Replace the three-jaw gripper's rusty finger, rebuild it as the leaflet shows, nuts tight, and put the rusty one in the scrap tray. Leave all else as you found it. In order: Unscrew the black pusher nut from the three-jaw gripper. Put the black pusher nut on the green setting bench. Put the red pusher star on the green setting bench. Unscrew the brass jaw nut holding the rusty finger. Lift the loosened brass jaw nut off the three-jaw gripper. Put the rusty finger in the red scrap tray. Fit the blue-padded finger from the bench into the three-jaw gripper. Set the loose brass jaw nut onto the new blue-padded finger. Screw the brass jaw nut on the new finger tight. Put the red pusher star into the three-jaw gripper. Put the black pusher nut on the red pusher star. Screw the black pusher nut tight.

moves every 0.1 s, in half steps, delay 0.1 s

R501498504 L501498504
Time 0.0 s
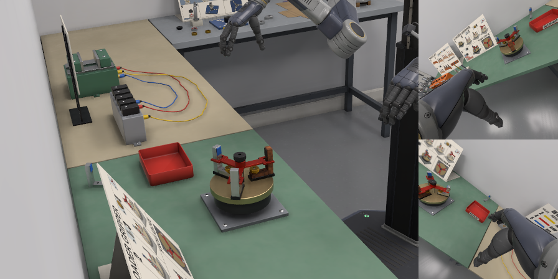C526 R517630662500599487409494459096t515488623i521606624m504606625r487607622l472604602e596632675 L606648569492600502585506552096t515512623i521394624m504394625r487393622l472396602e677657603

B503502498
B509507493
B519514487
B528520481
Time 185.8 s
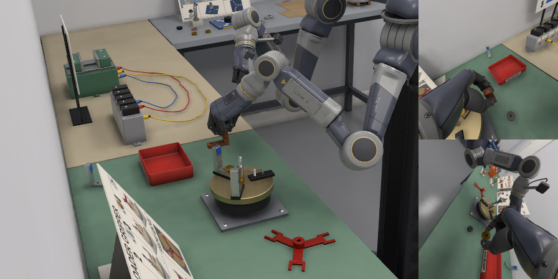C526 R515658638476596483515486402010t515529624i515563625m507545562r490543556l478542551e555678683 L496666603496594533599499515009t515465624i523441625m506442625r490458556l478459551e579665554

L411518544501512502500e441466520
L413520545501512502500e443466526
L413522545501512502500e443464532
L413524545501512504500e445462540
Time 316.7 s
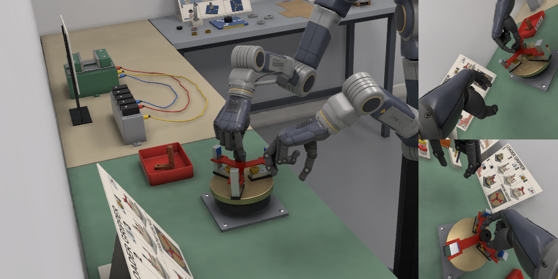C526 R506667566500600500453500412005t499533624i531560625m506545569r490541561l478541555e554651648 L532659525477597489595520477046t515484625i524423625m506423625r490460566l479461559e618662553

Rt509505500i494494498l501500501
Rt510505499i494494497
Rt511505498i493494497r500500501
Rt512506498i493494497
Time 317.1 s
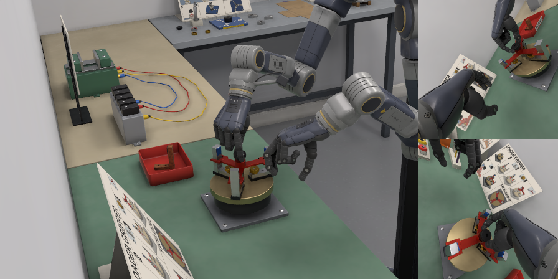C526 R506667566500600500453500411008t502530625i528562626m506545569r490541561l479541556e554651648 L532659525477597489595520477046t515484625i524423625m506423625r490460566l479461559e618662553

Rt512507498i492493498
R503498503t511508498i493492498
Rt510510497i495491497m500500501
Rt505500499i496500499
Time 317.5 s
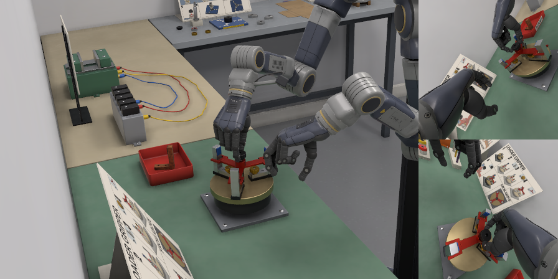C526 R506667566500600500453500411014t511526624i518566626m506545569r490541562l479541556e554651648 L532659525477597489595520477046t515484625i524423625m506423625r490460566l479461559e618662553

Rt503497500i498503500
Rt501495500i499505500
Rt499497500i502504500
Rt492499500i508501500
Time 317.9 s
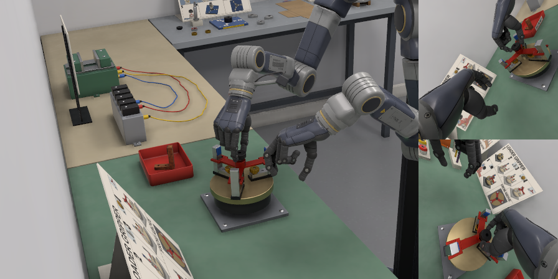C526 R506667567500600500453500411018t515524624i515569626m506545570r490541562l479541556e554651648 L532659525477597489595520477046t515484625i524423625m506423625r490460566l479461559e618662553

Rt485504500i514496500
Rt484507500i516493500
Rt489508500i510492500
Rt498509500i502491499
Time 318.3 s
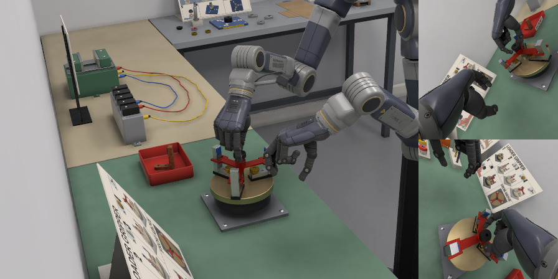C526 R506667567500600500453500412016t502525624i529568626m506545570r490541562l479541556e554651648 L532659525477597489595520477046t515484625i524423625m506423625r490460566l479461559e618662553

Rt505511499i495490498
Rt509511499i494489497
Rt509506500i495493498
Rt509505500i495493498
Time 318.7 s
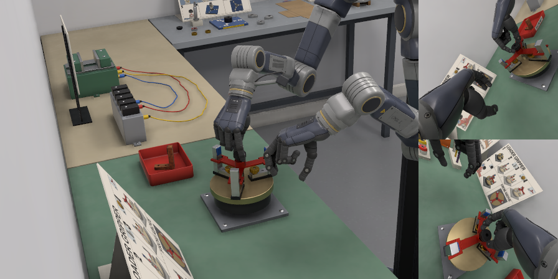C526 R506667567500600500453500412005t500533624i530560625m506545570r490541562l479541556e554651648 L532659525477597489595520477046t515484625i524423625m506423625r490460566l479461559e618662553

Rt510505499i494494498
Rt511505498i493494497
Rt512506498i493494497
Rt512507498i492493497
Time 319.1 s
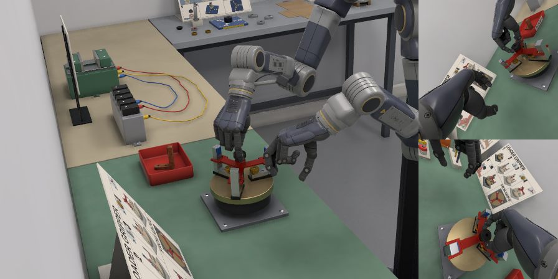C526 R506667566500600500453500411009t503530624i527563626m506545570r490541562l479541556e554651648 L532659525477597489595520477046t515484625i524423625m506423625r490460566l479461559e618662553

Rt512508498i493492497
Rt511509498i494491498
hold
Rt503499500i497501500
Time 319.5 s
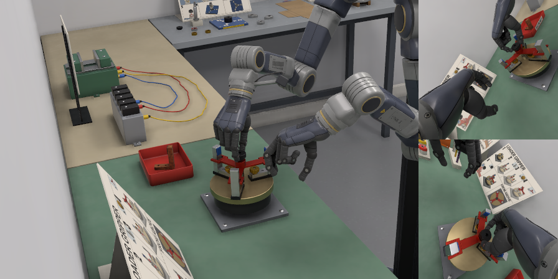C526 R506667567500600500453500411015t514526625i517567626m506545570r490541562l479541556e554651648 L532659525477597489595520477046t515484625i524423625m506423625r490460566l479461559e618662553

Rt501496499i498504499
Rt500495499i500504499
Rt495497500i505503500
Rt488501500i512499500
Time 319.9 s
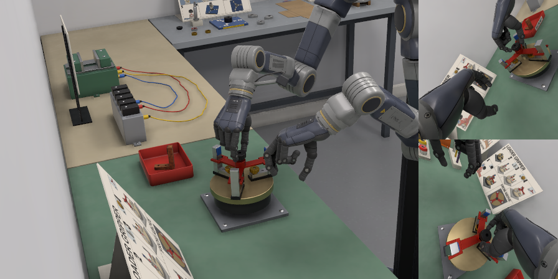C526 R506667567500600500453500411020t515522624i515570625m506545570r490541562l479541556e554651648 L532659525477597489595520477046t515484625i524423625m506423625r490460566l479461559e618662554

R501500502t484506500i516494500
Rt486508500i514492500
Rt494509500i505492500
Rt503510500i498490499
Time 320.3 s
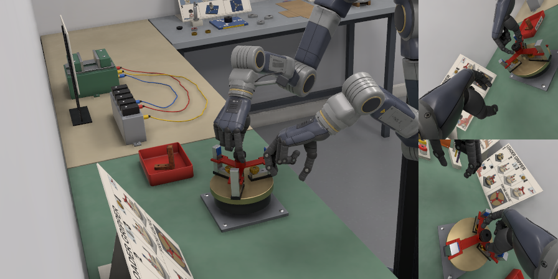C526 R506667566500600500453500412013t498527624i533565626m506545570r490541562l479541556e554651648 L532659525477597489595520477046t515484625i524423625m506423625r490460566l479461559e618662553

Rt508511499i493489498
Rt509507500
Ri495493498
Rt509505499i495494497
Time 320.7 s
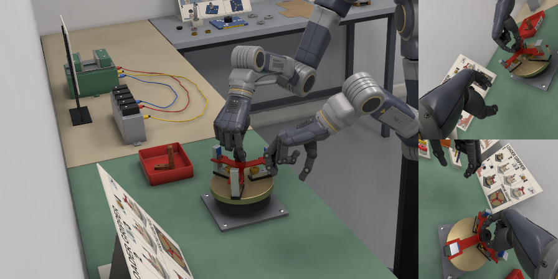C526 R506667566500600500453500412006t500532624i530560626m506545570r490541562l479541556e554651648 L532659525477597489595520477046t515484625i524423625m506423625r490460566l479461559e618662553

Rt510505499i493494497
Rt512505498i493495497
Rt512506498i492494497
Rt512508498i492493498
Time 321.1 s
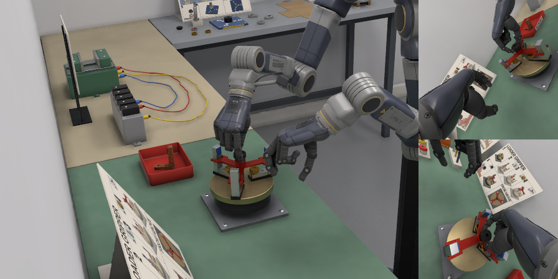C526 R506667566500600500454500411011t505528624i525564625m506545570r490541562l479541556e554651648 L532659525477597489595520477046t515484625i524423625m506423625r490460566l479461559e618662553

Rt511509498i493492498
Rt510510498
Rt505500500i497500500
Rt503497499i499503499
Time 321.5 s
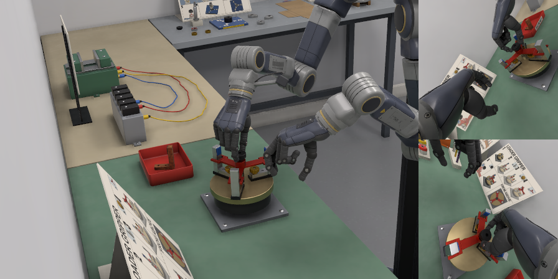C526 R506667567500600500453500411015t514526625i516567626m506545570r490541562l479541556e554651648 L532659525477597489595520477046t515484625i524423625m506423625r490460566l479461559e618662553

Rt501496499i499504499
Rt498497500i503503500
Rt490500500i509501500
Rt485504500i515496500
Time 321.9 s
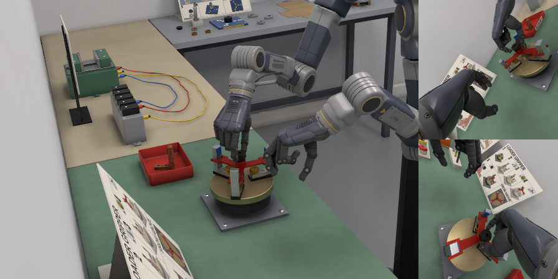C526 R506667566500600500453500411021t514522624i517571625m506545570r490541562l479541556e554651648 L532659525477597489595520477046t515484625i524423625m506423625r490460566l479461559e618662553

Rt484508500i515493500
Rt491509500i509492500
Rt499510500i500491499
Rt507511499i495489498
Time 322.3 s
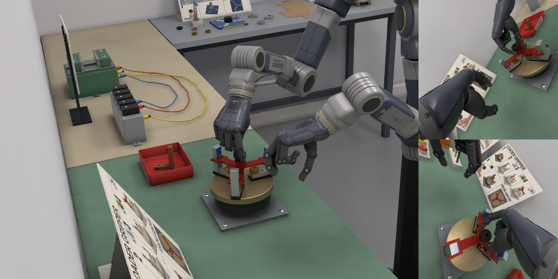C526 R506667566500600500453500412010t497529624i533563626m506545570r490541562l479541556e554651648 L532659525477597489595520477046t515484625i524423625m506423625r490460566l479461559e618662553

Rt508510499i493490498
Rt509506500i495493499
Rt509505500i495494498
Rt510505499i494494497
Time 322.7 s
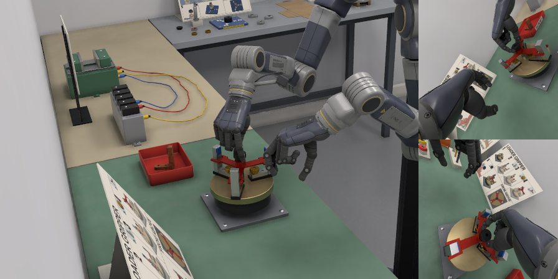C526 R506667566500600500453500412005t500532624i530560626m506545570r490541562l479541556e554651648 L532659525477597489595520477046t515484625i524423625m506423625r490460566l479461559e618662553

Rt511505498i493494497
Rt512505498i492494497
Rt513507498i493494497
Rt512508498i493493497
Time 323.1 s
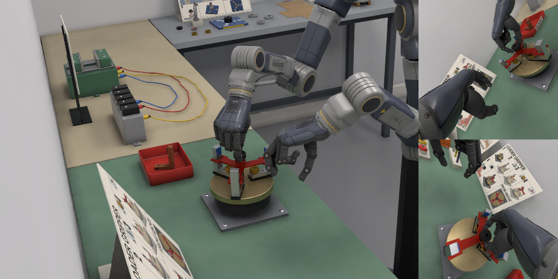C526 R506667566500600500454500411012t506527624i523564626m506545570r490541562l479541556e554651648 L532659525477597489595520477046t515484625i524423625m506423625r490460566l479461559e618662553

Rt511510498i495492498
Ri497491498
Rt504498499i498502500
Rt502496500i499505500
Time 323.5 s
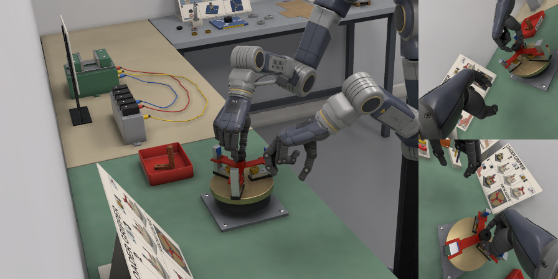C526 R506667567500600500453500412015t514526625i516567626m506545570r490541562l479541556e554651648 L532659525477597489595520477046t515484625i524423625m506423625r490460566l479461559e618662553

Rt500496500i501504500
Rt493498500i506502500
Rt487502500i513497500
Rt484507500i516493500
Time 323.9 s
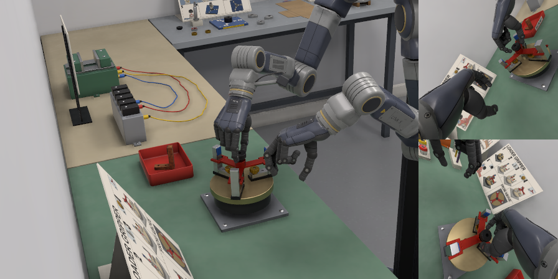C526 R506667566500600500453500411021t511522624i519571626m506545570r490541562l479541556e554651648 L532659525477597489595520477046t515484625i524423625m506423625r490460566l479461559e618662554

Rt488509500i512492500
Rt496509499i504492499
Rt504510499i496490498
Rt508511499i493489497
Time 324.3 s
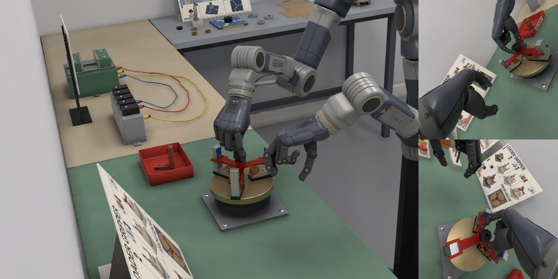C526 R506667566500600500453500412007t498531624i533561625m506545570r490541562l479541556e554651648 L532659525477597489595520477046t515484625i524423625m506423625r490460566l479461559e618662553

Rt509506500i495493498
Ri495494498
Rt509505499i494494498
Rt510505499i493495498
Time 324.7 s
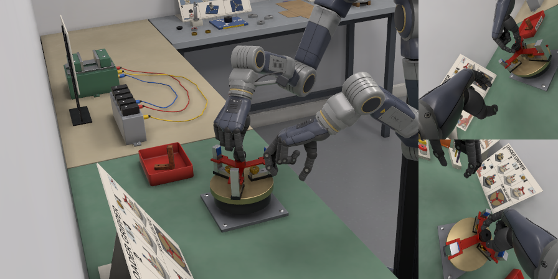C526 R506667566500600500453500412005t501532624i530560625m506545570r490541562l479541556e554651648 L532659525477597489595520477046t515484625i524423625m506423625r490460566l479461559e618662553

Rt512505498i493495497
Rt512506498i493494497
Rt512508498i493493498
Rt511509498i494492498
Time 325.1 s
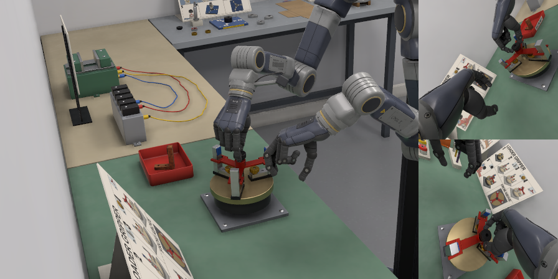C526 R506667566500600500453500411013t508527624i522565625m506545570r490541562l479541556e554651648 L532659525477597489595520477046t515484625i524423625m506423625r490460566l479461559e618662553

Ri496491498
Rt504499500i497501500
Rt502497500i498504500
Rt501496500i499505500
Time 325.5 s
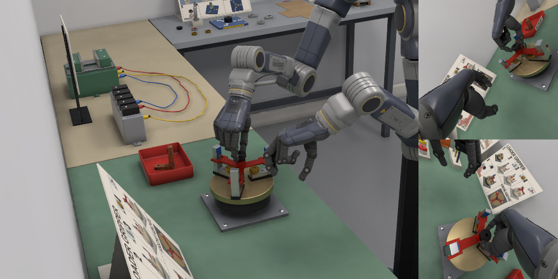C526 R506667567500600500453500411016t515525625i515567626m506545570r490541562l479541556e554651648 L532659525477597489595520477046t515484625i524423625m506423625r490460566l479461559e618662553

Rt497497499i504503499
Rt490500500i511500500
Rt484505500i515495500
Rt484508500i514492500
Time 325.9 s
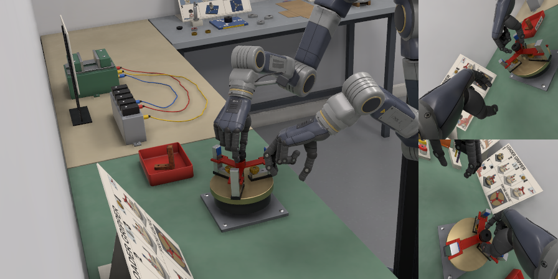C526 R506667566500600500453500412021t509522624i522571626m506545570r490541562l479541556e554651648 L532659525477597489595520477046t515484625i524423625m506423625r490460566l479461559e618662553

Rt492509499i507491499
Rt501510500i499491499
Rt507511499i494490498
Rt509507500
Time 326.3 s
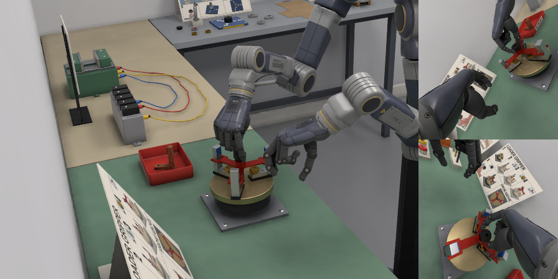C526 R506667566500600500453500412005t498532624i531560625m506545570r490541562l479541556e554651648 L532659525477597489595520477046t515484625i524423625m506423625r490460566l479461559e618662553

Rt509506499i495493498
Rt509505500i495494498
Rt510505499i494494498
Rt511505498i493494497
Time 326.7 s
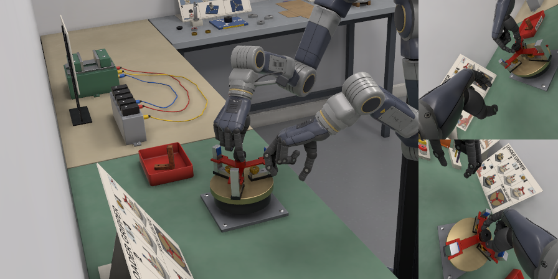C526 R506667566500600500453500411006t501531624i529561626m506545570r490541562l479541556e554651648 L532659525477597489595520477046t515484625i524423625m506423625r490460566l479461559e618662553

Rt512506498i493494497
Rt512507498i493493497
Rt511508498i493492498
Rt510510498
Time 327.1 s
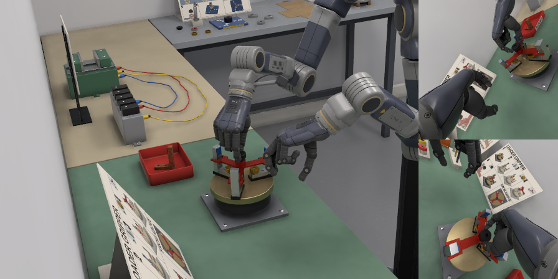C526 R506667566500600500453500411014t509526624i520565625m506545570r490541562l479541556e554651648 L532659525477597489595520477046t515484625i524423625m506423625r490460566l479461559e618662553

Rt505500500i496501500
Rt503498500i498503500
Rt502496499i499505499
Rt499497499i502504499
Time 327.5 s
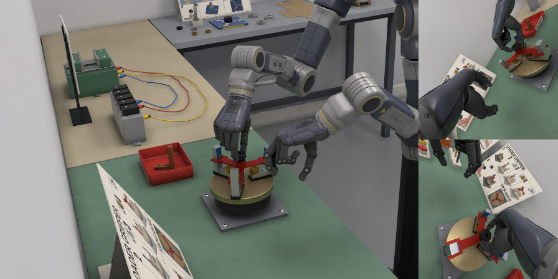C526 R506667567500600500453500411017t515524625i515568626m506545570r490541562l479541556e554651648 L532659525477597489595520477046t515484625i524423625m506423625r490460566l479461559e618662553

Rt492499500i508501500
Rt485503500i514497500
R501500504t483507500i515493500
Rt489508500i510492500
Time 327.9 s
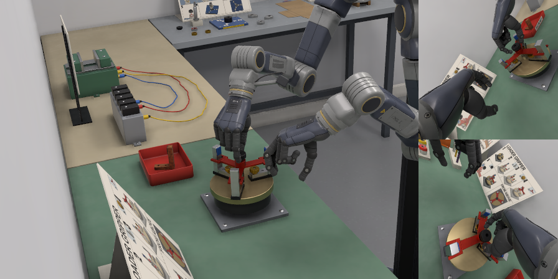C526 R506667566500600500453500411020t508522624i523570625m506545570r490541562l479541556e554651648 L532659525477597489595520477046t515484625i524423625m506423625r490460566l479461559e618662553

Rt498509500i502491500
Rt506511499i496490498
Rt508511499i493489497
Rt509506500i495493498
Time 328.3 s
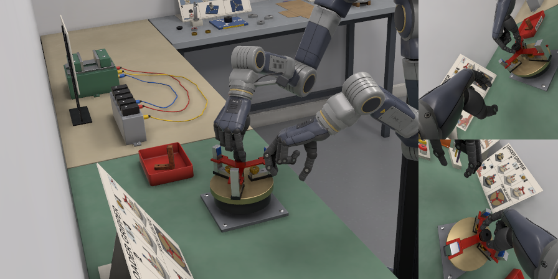C526 R506667567500600500453500412005t499532624i532561625m506545570r490541562l479541556e554651648 L532659525477597489595520477046t515484625i524423625m506423625r490460566l479461559e618662553

Rt509505500i495493498
Rt510504500i494494498
Rt511505499i493494498
Rt511505498i492494497
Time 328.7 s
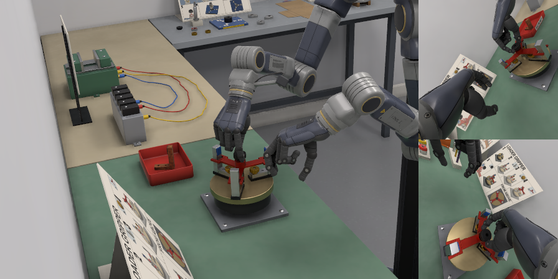C526 R506667567500600500453500411008t502530625i528562626m506545570r490541562l479541556e554651648 L532659525477597489595520477046t515484625i524423625m506423625r490460566l479461559e618662553

Rt511506498i492493497
Rt511508497i493492497
Rt510509497i494491497
Rt508510497
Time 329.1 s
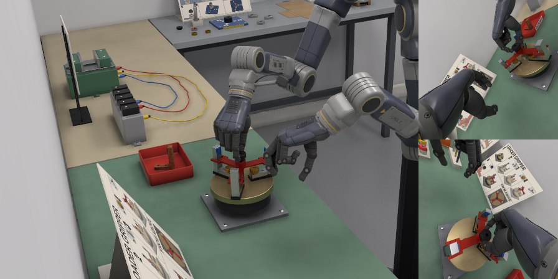C526 R506667567500600500453500411014t511526624i519566626m506545570r490541562l479541556e554651648 L532659525477597489595520477046t515484625i524423625m506423625r490460566l479461559e618662553

Rt503499500i497501500
Rt502496500i499504500
Rt500495500i500505500
R502498501t495497500i505503500
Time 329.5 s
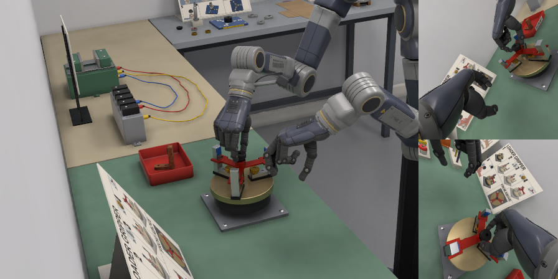C526 R506667567500600500453500411018t515524624i515569626m506545570r490541562l479541556e554651648 L532659525477597489595520477046t515484625i524423625m506423625r490460566l479461559e618662553

Rt488501500i512499500
Rt484506500i516494500
Rt486508500i514492500
Rt494509500i505491500
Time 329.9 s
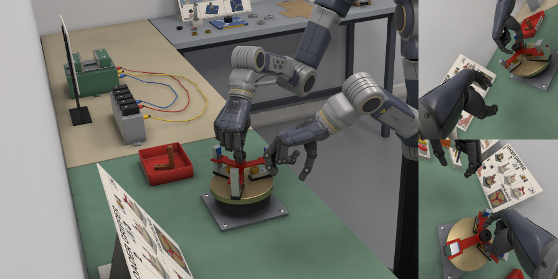C526 R506667566500600500453500412016t502525624i529568626m506545570r490541562l479541556e554651648 L532659525477597489595520477046t515484625i524423625m506423625r490460566l479461559e618662553

Rt503510499i498490498
Rt508511499i493489497
Rt509507500i494492498
Ri495493498
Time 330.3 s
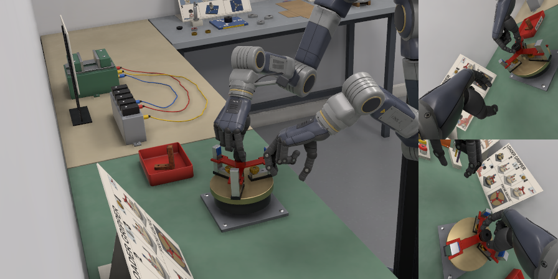C526 R506667567500600501453501412005t499532624i531560625m506545570r490541562l479541556e554651648 L532659525477597489595520477046t515484625i524423625m506423625r490460566l479461559e618662553

Rt510505500i495494498
Rt510506499i493494498
Rt511506498i492494497
Rt512507498i492494497
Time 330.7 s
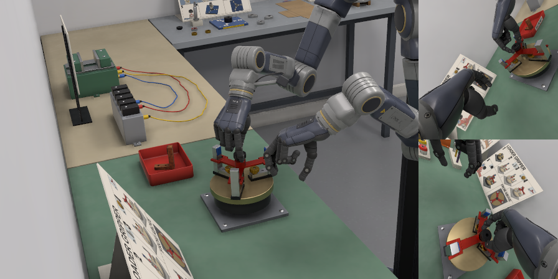C526 R506667566500600500454500411009t503529625i527563626m506545570r490541562l479541556e554651648 L532659525477597489595520477046t515484625i524423625m506423625r490460566l479461559e618662553

Rt512508497i493493497
Rt511509497i494492497
Rt509510497i495491497
Rt504500500i497500500
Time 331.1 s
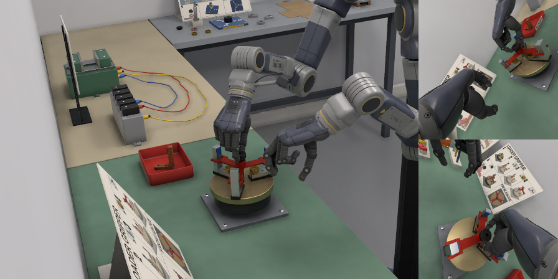C526 R506667567500600500453500411015t513526624i517566626m506545570r490541562l479541556e554651648 L532659525477597489595520477046t515484625i524423625m506423625r490460566l479461559e618662553

Rt502497500i499503500
Rt501495500i500505500
Rt498497500i503503500
Rt490500500i509501500
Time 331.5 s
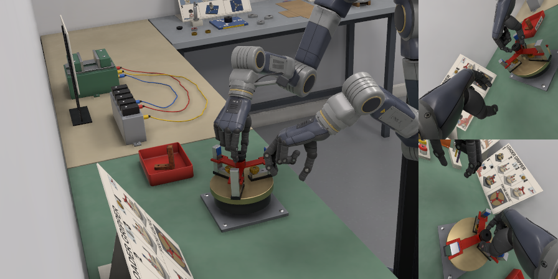C526 R506667567500600500453500412020t516522624i515570625m506545570r490541562l479541556e554651648 L532659525477597489595520477046t515484625i524423625m506423625r490460566l479461559e618662553

Rt484504500i514496500
Rt484508500i515493500
Rt491509500i509492500
Rt500510499i501491499
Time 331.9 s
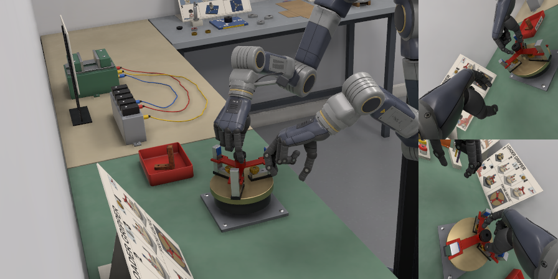C526 R506667566500600500453500412014t499526625i532566626m506545570r490541562l479541556e554651648 L532659525477597489595520477046t515484625i524423625m506423625r490460566l479461559e618662553

Rt507511499i495489498
Rt508510499i493489498
Rt509506500i495493498
Ri494493498
Rt510505499i494494497
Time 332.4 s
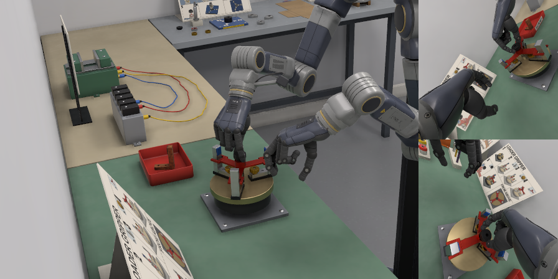C526 R506667567500600500453500412005t500532624i530560626m506545570r490541562l479541556e554651648 L532659525477597489595520477046t515484625i524423625m506423625r490460566l479461559e618662553

Rt511505498i493494497
Rt512506498i492494497
Rt512507498i492493497
Rt512508498i493492497
